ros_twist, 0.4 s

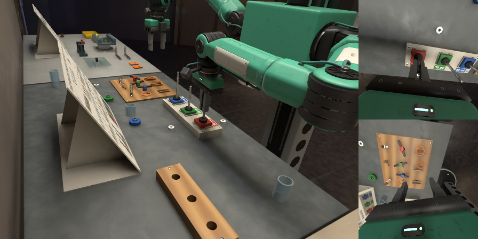R 403 -421 185, 0 0 -100, -96 -28 0, 60. L 433 43 94, -6 -6 -100, 0 -100 6, 7. Base. Camera 888 659 453, -45 -76 -48, -88 47 7

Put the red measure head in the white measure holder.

right_twist: {linear: {x: 0.000, y: 0.000, z: 0.000}, angular: {x: 0.00, y: 0.00, z: 0.00}}
right_gripper: {position: 0.060}
left_twist: {linear: {x: 0.000, y: -0.002, z: -0.004}, angular: {x: 0.06, y: -0.05, z: 0.00}}
left_gripper: {position: 0.000}
cmd_vel: {linear: {x: 0.000, y: 0.000}, angular: {z: 0.000}}
